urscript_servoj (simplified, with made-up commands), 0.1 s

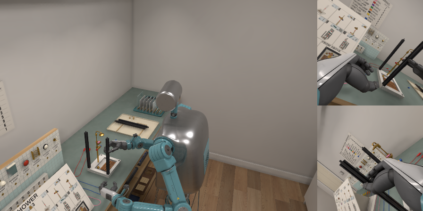R joints 20 1 -47 112 4 -26 96, 438 157 210, 7 100 5, 100 -7 0, 9, tips 17 35 124, 21 59 125, 3 60 125. L joints -28 14 38 126 101 -53 11, 347 303 111, 36 -89 -26, -93 -38 0, 31, tips 15 -23 125, 21 -70 125, 4 -70 125. Torso joints 254. Base. Camera -190 1142 1125, 28 -85 -46, -94 -34 6
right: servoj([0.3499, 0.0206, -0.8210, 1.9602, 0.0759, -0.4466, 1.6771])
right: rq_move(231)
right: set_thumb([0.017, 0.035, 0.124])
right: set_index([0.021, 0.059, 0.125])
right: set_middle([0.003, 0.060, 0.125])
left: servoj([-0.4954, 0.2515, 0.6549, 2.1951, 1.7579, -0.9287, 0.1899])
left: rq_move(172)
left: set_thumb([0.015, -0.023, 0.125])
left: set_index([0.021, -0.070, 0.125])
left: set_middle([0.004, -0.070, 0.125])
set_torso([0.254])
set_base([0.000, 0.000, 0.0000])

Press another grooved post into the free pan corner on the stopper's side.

right: servoj([0.3421, 0.0286, -0.8237, 1.9380, 0.0764, -0.4414, 1.6736])
right: rq_move(255)
right: set_thumb([0.018, 0.057, 0.115])
right: set_index([0.020, 0.045, 0.120])
right: set_middle([0.004, 0.054, 0.123])
left: servoj([-0.4935, 0.2541, 0.6547, 2.1947, 1.7569, -0.9282, 0.1937])
left: set_thumb([0.016, -0.023, 0.125])
left: set_middle([0.004, -0.069, 0.125])
set_base([0.000, 0.000, -0.0001])
